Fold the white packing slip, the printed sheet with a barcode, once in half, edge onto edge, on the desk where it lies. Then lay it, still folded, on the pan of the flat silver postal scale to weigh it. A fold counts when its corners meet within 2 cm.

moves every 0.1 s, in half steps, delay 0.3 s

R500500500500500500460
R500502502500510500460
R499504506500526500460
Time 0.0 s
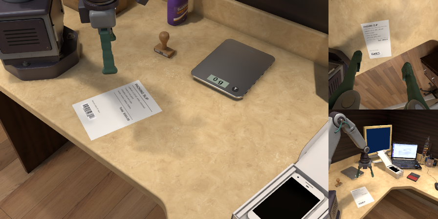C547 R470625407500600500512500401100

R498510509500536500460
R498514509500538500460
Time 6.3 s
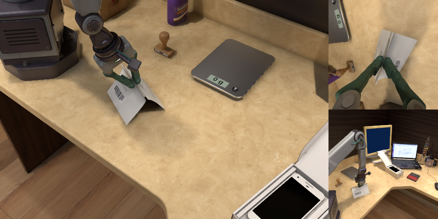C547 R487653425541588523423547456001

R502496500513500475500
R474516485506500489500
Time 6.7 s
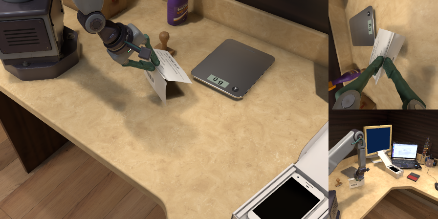C547 R492650428557575532434566462001

R456544475494500511500
R465546479485500526500
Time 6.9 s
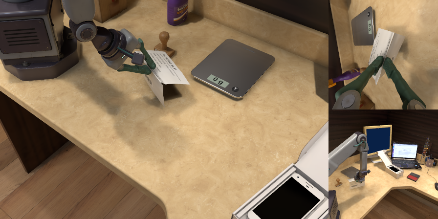C547 R487654425558575533435566463001

R477546487481500535500
R481544490481500537500
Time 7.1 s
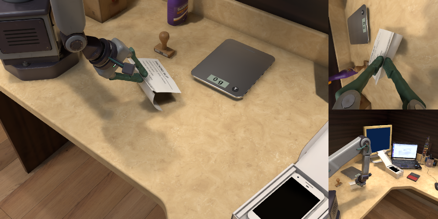C547 R483657423556577532433564462001

R486538493481502535500
R489534494481502533500
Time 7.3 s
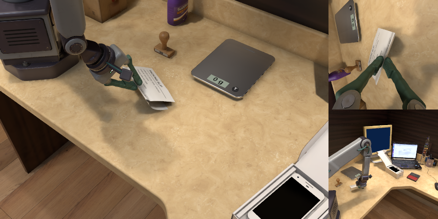C547 R481662421546585526426553458001

R491528496481500535500
R493524495481500535500
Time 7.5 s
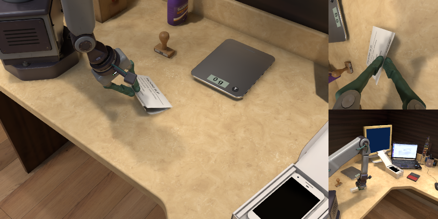C547 R479667420534592520420540455001

R495518497486500528500
R496510499490500519500
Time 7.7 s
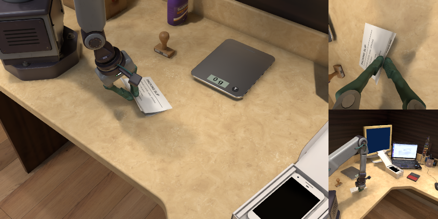C547 R478670420519597511415522452001

R500506498492500512500
R500504498492500512500
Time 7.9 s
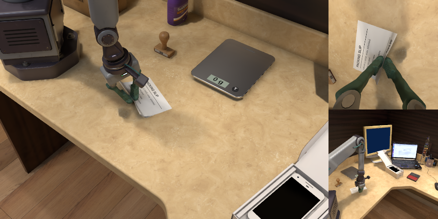C547 R477672419510599506414512451001

R500504498492500512500
R500504500494500511500
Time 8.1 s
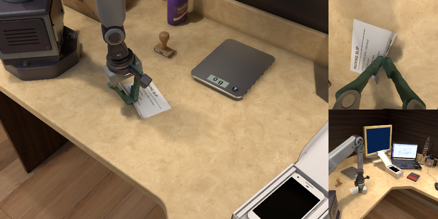C547 R477673419506600504413507451001

hold
hold
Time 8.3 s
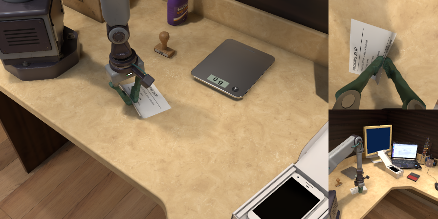C547 R477673419503600502413503451001

hold
hold
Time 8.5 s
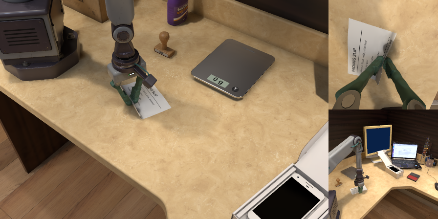C547 R477673419500600500413500451001

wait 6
R498488500500500500529
R498476502
R500464502
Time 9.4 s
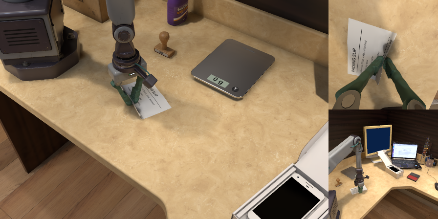C547 R477673419500600500413500451001

R500460502
R500472500
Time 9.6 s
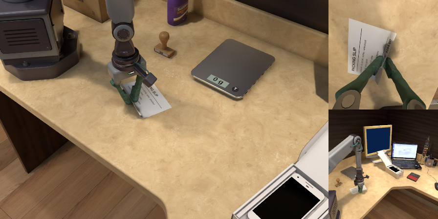C547 R477671419500600500413500451015

hold
hold
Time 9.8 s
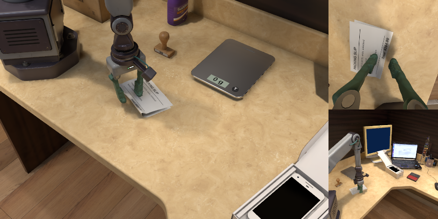C547 R477666419501600498413500451030

hold
hold
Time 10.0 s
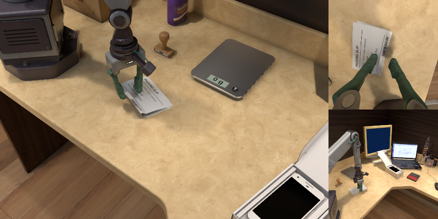C547 R476665419500600498413499451030

hold
hold
